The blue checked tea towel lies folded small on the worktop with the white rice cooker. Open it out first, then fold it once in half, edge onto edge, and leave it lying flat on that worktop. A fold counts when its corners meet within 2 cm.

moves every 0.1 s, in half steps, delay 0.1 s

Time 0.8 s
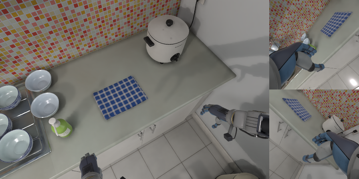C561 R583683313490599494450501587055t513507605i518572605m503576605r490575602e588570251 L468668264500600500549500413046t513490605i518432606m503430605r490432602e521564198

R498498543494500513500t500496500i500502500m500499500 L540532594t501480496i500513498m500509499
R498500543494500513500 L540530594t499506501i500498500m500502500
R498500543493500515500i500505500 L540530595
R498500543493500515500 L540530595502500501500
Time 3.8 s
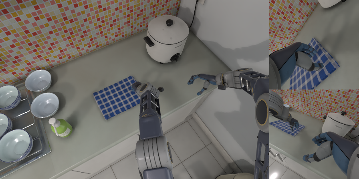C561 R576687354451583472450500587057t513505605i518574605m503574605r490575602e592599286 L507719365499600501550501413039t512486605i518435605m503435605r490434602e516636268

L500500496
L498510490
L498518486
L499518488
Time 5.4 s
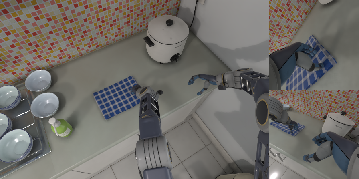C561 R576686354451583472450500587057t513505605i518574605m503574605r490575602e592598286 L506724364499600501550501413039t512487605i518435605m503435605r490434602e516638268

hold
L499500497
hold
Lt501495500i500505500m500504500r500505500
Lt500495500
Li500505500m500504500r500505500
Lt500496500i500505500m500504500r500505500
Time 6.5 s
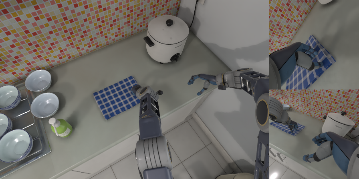C561 R576686354451583472450500587057t513505605i518574605m503574605r490575602e592598286 L506724363499600501550501413027t512482605i518443605m503442605r490443602e516637268

Lt500494500i500505500m500504500r500506500
Lt500494500i500506500m500504500r500506500
Lt500494500i500506500m500504501r500506500
Lt501493500i500506500m500504501r500506500
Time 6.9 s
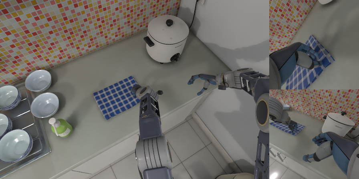C561 R576686354451583472450500587057t513505605i518574605m503574605r490575602e592598286 L506724363499600501550501413018t512478605i518449606m504446605r490450602e516637268

Lt501493500i500506500m500505500r500506500
Lt501493499i500506499m500506499r500506500
Lt500492499i500507498m500506499r500506500
Lt500491499i500507498m500505500r500505499
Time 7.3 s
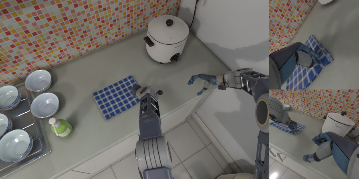C561 R576686354451583472450500587057t513505605i518574605m503574605r490575602e592598286 L506724363499600501550501413008t512473605i518455606m504452605r489457603e516637268

Lm500505500
Lt500493500m500505500
Lt500493499m500505499
Lt501492499m500505500
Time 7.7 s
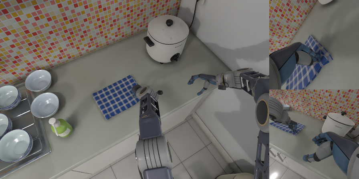C561 R576686354451583472450500587057t513505605i518574605m503574605r490575602e592598286 L506724363499600501550501413000t512467605i518460605m503457606r489462602e516637268

Lt502481493i499508497m500504498
Lt505467483i497517492m501508495
Lt507457471i496524486m501512492
Lt507459472i495524485
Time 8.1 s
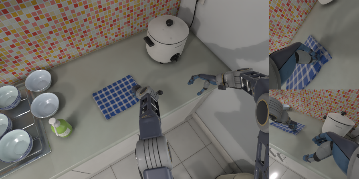C561 R576686354451583472450500587057t513505605i518574605m503574605r490575602e592598286 L506724363499600501550501413000t512461605i519459605m503460605r489462602e516638268

L501498498t507463474
Lt507464475m501512493
Li496522486
hold
hold
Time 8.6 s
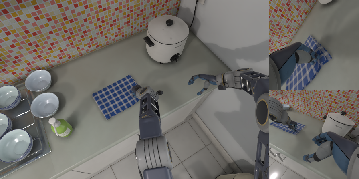C561 R576686354451583472450500587057t513505605i518574605m503574605r490575602e592598286 L506724364499600501550501413000t511455602i518461604m503461604r489462602e516638268

hold
hold
L499482497
L499464497
L501446498
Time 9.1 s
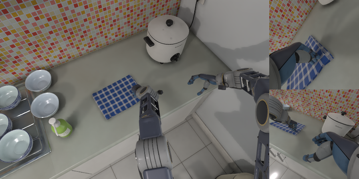C561 R576686354451583472450500587057t513505605i518574605m503574605r490575602e592598286 L506722363499600501550501413000t511453601i518462604m503461605r489462602e516637268

L501436498t508470477e500460491
L499438497e501462489
L501448498t501511504i500496501m500497501r500496500
L501468498t501511504i500496500
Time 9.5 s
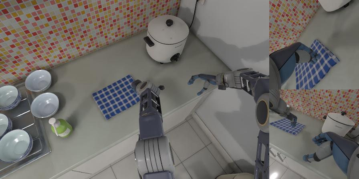C561 R576686354451583472450500587057t513505605i518574605m503574605r490575602e592598286 L506711364499600501549501413000t511452601i518462604m503461605r489462602e516628266

Li501497499m500498500
Lt500506502i500501498m500500499
Li501501499
L499498497t499507502i501501500
Li501500501
hold
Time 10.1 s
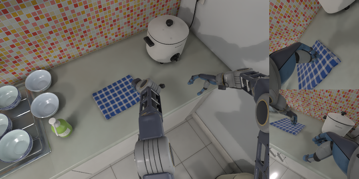C561 R576686354451583472450500587057t513505605i518574605m503574605r490575602e592598286 L506707364499600501550501413000t512454602i520459603m503459605r489458602e515626265

hold
Lt498507502
Lm501500500
Li501499500
Lt497506502i501499501
hold
Li501499501m499500500
Lt496507501
hold
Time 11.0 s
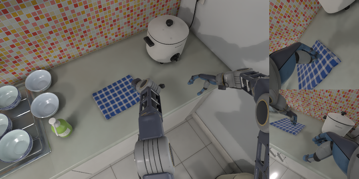C561 R576686354451583472450500587057t513505605i518574605m503574605r490575602e592599286 L506707364499600501550501413000t512455602i521459604m503459605r489458602e515626265

hold
Lt497505501
Li501499500
L498500499t497508503i501496502m500496501r500497501
L497504501498500499500t496519504i502487503m500487502r500491501
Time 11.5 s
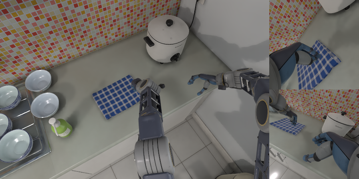C561 R576686354451583472450500587057t513505605i518574605m503574605r490575602e592599286 L506707364499600501549501413000t512456601i521460604m502460605r489458602e515626265

L497508503t496529503i502477502m499481501r500482501
L496512505t497529502i500479500m499480501r500479500
L496516505t500518500i499484499m501487499r500485499
L497520503t501508500i498492498m501491499r500492499
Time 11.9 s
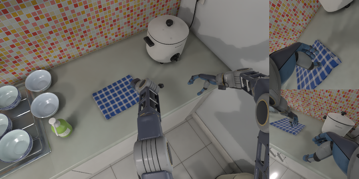C561 R576686354451583472450500587057t513505605i518574605m503574605r490575602e592599286 L505710365500600500550500413031t508483605i523439607m502441606r489439603e515630266

L497520503t502502500i498497499
L497522503i497500499
L496522505t502500500
L496522505m501500500
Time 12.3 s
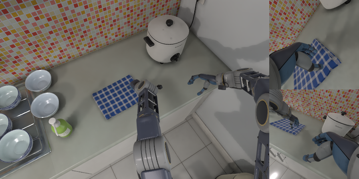C561 R576686354451583472450500587057t513505605i518574605m503574605r490575602e592598286 L504715366500600500549500413041t510488605i520434606m503434605r489435602e514635267

L499520502i499500500
L501518498
L498514499t501499500i499500500
L499514497t502499500
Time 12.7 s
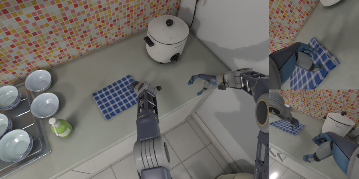C561 R576686354451583472450500587057t513505605i518574605m503574605r490575602e592598286 L504720367500600500549500413041t511488605i519434606m504434605r489435602e515640268

L501514498
L501510498
L501506498
L499504497
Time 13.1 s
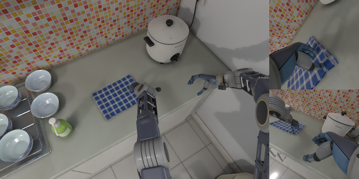C561 R576686354451583472450500587057t513505605i518574605m503574605r490575602e592599286 L504723367500600500549500413040t513487605i518434606m504434605r489435602e515643268

L499504497
L499504497
L502502496
hold
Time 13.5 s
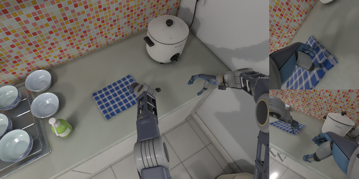C561 R576686354451583472450500587057t513505605i518574605m503574605r490575602e592598286 L504724367500600500550500413040t513487605i518434606m504434605r489435602e515644268

Lt499500500
hold
Lt499498500i499503500m500502500r500502500
Lt500495500i500506500m500505500r500505500
L499500497
L499500497498500499500t500495500i500506500m500505500r500505500
Lt500495500i500506500m500505500r500505500
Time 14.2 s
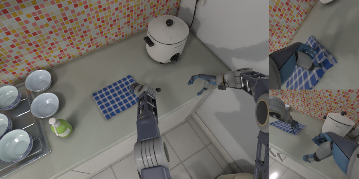C561 R576686354451583472450500587057t513505605i518574605m503574605r490575602e592599286 L504724367500600500550500413035t512485605i518437606m504437605r489437602e515644268

Lt500495500i500506500m500505500r500505500
Lt500495500i500507500m500505500r500505500
Lt500495500i500507500m500505500r500505500
Lt500494500i500507500m500505500r500505500
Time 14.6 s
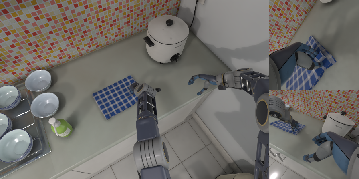C561 R576686354451583472450500587057t513505605i518574605m503574605r490575602e592599286 L504724367500600499550499413025t512481605i518444606m504444605r489444602e515644269

Lt500493499i500508499m500505500r500505500
Lt500493499i500508499m500505500r500505500
Lt500493499i500509499m500505500r500505500
Lm500505500r500505500
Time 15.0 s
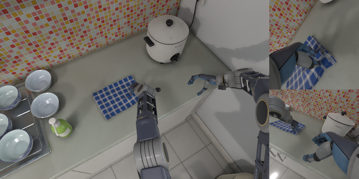C561 R576686354451583472450500587057t513505605i518574605m503574605r490575602e592599286 L504724367500600499550499413016t512477605i518449606m504449605r489449602e515644268

Lt501494500i500508499m500505500r500505500
Lt501494500i499509498m500506500r500505500
Lt501493500m500506500r500505500
Lt501497499m500506499r500505500
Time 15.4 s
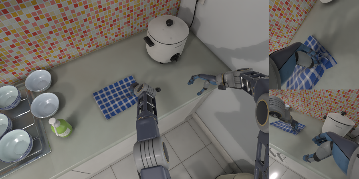C561 R576686354451583472450500587057t513505605i518574605m503574605r490575602e592599286 L504724367500600499550499413007t511474605i518455606m504455606r489456602e515644268

Lt502488497i499507498m500504498r500505500
Lt504472489i498516493m500508495
Lt507459478i497523487m501511493
Lt508456473i497524485m501513492
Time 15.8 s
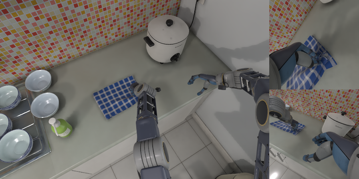C561 R576686354451583472450500587057t513505605i518574605m503574605r490575602e592599286 L504724367500600499550499413002t511473605i518459605m503458606r489461603e515644268

hold
hold
hold
L499486497
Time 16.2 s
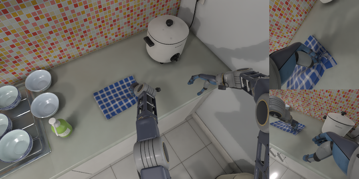C561 R576686354451583472450500587057t513505605i518574605m503574605r490575602e592599286 L504724367500600499550499413000t511472605i518459605m504458606r489461603e515644268

L498466495503500499500
L493446492
L485432489505500498500
L479428484509500495500e482428483
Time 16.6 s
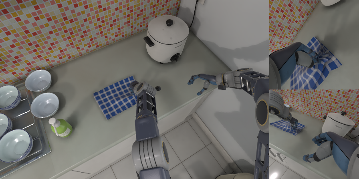C561 R576686354451583472450500587057t513505605i518574605m503574605r490575602e592599286 L503718366500600500550500413000t511471605i518459605m504458606r489461603e513638267

L470430479511500494500
L467436476514502493500
L463444474515502491500
L471454478512500492500
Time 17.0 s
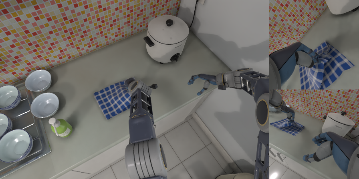C561 R576686354451583472450500587057t513505605i518574605m503574605r490575602e592598286 L497703363504600509549506413000t511471605i518459605m504458606r489461603e508622262

L479466484509500495500
L491480491
hold
L501498498
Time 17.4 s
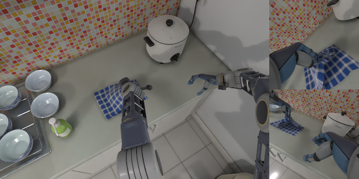C561 R576686354451583472450500587057t513505605i518574605m503574605r490575602e593598286 L493696360508598516549510414000t511471605i518459605m504458606r489461603e505614257

hold
hold
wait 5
L484500492503500499500
L465504486505500498500
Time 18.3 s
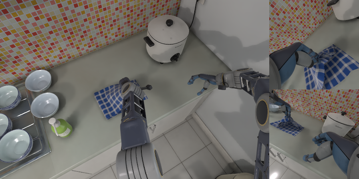C561 R576686354451583472450500587057t513505605i518574605m503574605r490575602e592598286 L493696360508598515549509414000t511471605i518459605m504458606r489461603e505614257

L446512479507500499500
L436520477507502499500
L436532477510502498500
R499498497 L438546478510500498500
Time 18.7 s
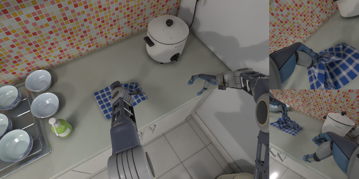C561 R576686354451583472450500587057t513505605i518574605m503574605r490575602e592598286 L480700356510597521549514414000t511471605i518459605m504458606r489461603e500614255

L452556484510502498500e517538525
L463562490510502498500e516548527
R501498498 L476550495507500499500e514544522
L484534497504500500500
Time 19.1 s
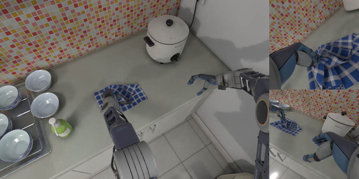C561 R576686354451583472450500587057t513505605i518574605m503574605r490575602e592598286 L471711354512596527548518414000t511471605i518459605m504458606r489461603e502621260

L493516497503500499500
L497504497
L499498497
hold
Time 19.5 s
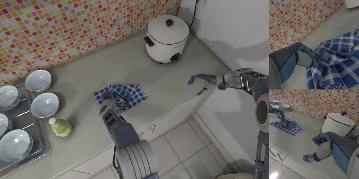C561 R576686354451583472450500587057t513505605i518574605m503574605r490575602e592598286 L469716354512595529549520415000t511471605i518459605m504458606r489461603e502625261

R499498497 Lt507458475i497524486
Lt505469485i498514493m500505496r500494500
Lt502494497i500492500m499489500r498483501
Lt501514500i500478500m499481499r500473501
Lt502519500i499476499m499482499r501482500
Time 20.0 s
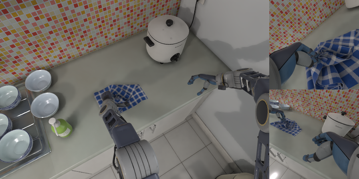C561 R576686354451583472450500587057t513505605i518574605m503574605r490575602e592598286 L469716354512595529549520415002t511468604i518455606m504452606r488451603e502625261

Lt501521501i499479499m500484500r502492498
Lt500510500i500491500m500492500r501495498
Lt500502500i500499500m500497500
Lr500496500
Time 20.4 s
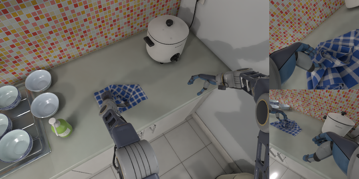C561 R576686354451583472450500587057t513505605i518574605m503574605r490575602e592598286 L469716354512595529549520415041t513488604i517433605m503435605r489438602e502625261

hold
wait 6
L501496498
L503482499
L504464500
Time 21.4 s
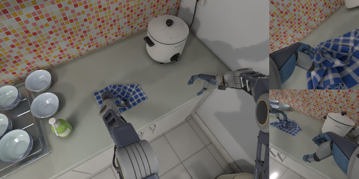C561 R576686354451583472450500587057t513505605i518574605m503574605r490575602e592598286 L469716354512595529549520415040t513487604i517435605m503434605r489434602e502625261

L514446502499500502500
L528442506495500502500
L556458517487498505500
L577478524478498510500e484502492
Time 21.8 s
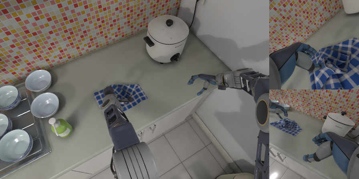C561 R576686354451583472450500587057t513505605i518574605m503574605r490575602e592598286 L472706355511596527548518414040t513487604i517435605m503434605r489434602e502618258

L593494528475498511500
L596508527473498510500
L594522526476498509500
R501498498 L584532523481498507500
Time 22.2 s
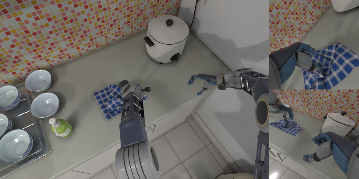C561 R575686354451583472450500587057t513505605i518574605m503574605r490575602e592598286 L493705361503600508549505413040t513487604i517435605m503434605r489434602e503622260

L568544520489500506500
L548550516
L531542510
L520530505500500500500
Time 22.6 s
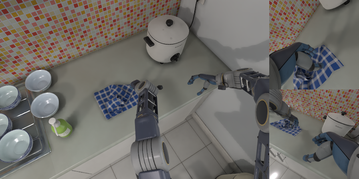C561 R576686354451583472450500587057t513505605i518574605m503574605r490575602e592598286 L505714365500600500549500413040t513487604i517435605m503434605r489434602e513634267

L511514501
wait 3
L499498497
hold
L499498497
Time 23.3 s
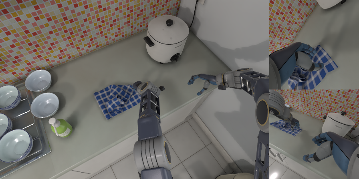C561 R576686354451583472450500587057t513505605i518574605m503574605r490575602e593598286 L508719366500600500549500413040t513487604i517435605m503434605r489434602e515638268

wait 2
L502508490
L508520484
L508524488
L503522495
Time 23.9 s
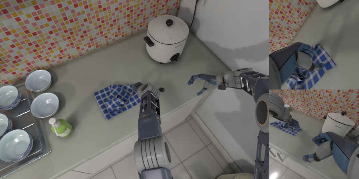C561 R576686354451583472450500587057t513505605i518574605m503574605r490575602e592598286 L508720365500600500549500413040t513487604i517435605m503434605r489434602e515638268

L500516496
L501510498
hold
hold
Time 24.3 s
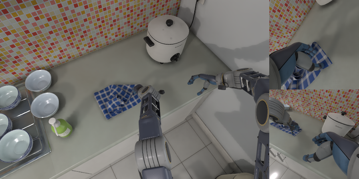C561 R576686354451583472450500587057t513505605i518574605m503574605r490575602e592598286 L509725364500600500549500413040t513487604i517435605m503435605r489434602e516640268

L500502496
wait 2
Lt500495500i500505500m500505500r500505500
hold
Lr500505500
Lt500496500i500504500m500505500r500505500
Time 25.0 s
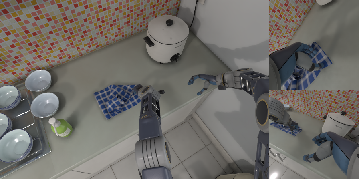C561 R576686354451583472450500587057t513505605i518574605m503574605r490575602e592599286 L509725364500600500549500413035t512485604i517438605m503438605r489437602e516640268

Lt500496500i500504500m500505500r500505500
Lt500496500r500505500
Lt500496500i500504500m500505500r500505500
Lt500495500i500504500m500505500r500505500
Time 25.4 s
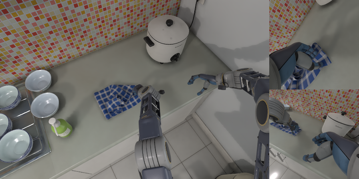C561 R576686354451583472450500587057t513505605i518574605m503574605r490575602e592599286 L509725364500600500549500413028t512482604i517442605m503442605r489442602e516640268

Li500504500m500505500r500505500
Lt500495500i500504500m500505500r500505500
Lt500495500i500504500m500505500r500505500
Lt500495500i500504500m500505500r500505500
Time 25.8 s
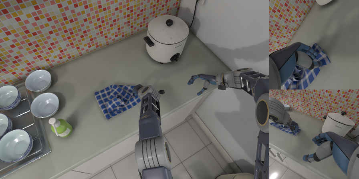C561 R576686354451583472450500587057t513505605i518574605m503574605r490575602e592599286 L509725364500600500549500413019t512479605i517446605m503448605r489448602e516640268

Lt501494500i500504500m500505500r500506500
Lt501494500i500504500m500505500r500506500
Lt501494500i500504500m500505500r500506500
Lt500494500i500504500m500505500r500506500
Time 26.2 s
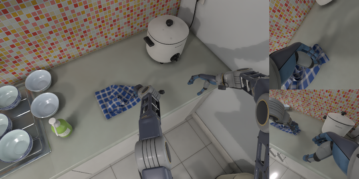C561 R576686354451583472450500587057t513505605i518574605m503574605r490575602e592599286 L509725364500600500549500413008t512473605i517451605m503454605r489455602e516640268

Lt500493499i500505500m500506499r500505500
Lt500492499i500505500m500506499
Lt500497499i500506499
Li500506498
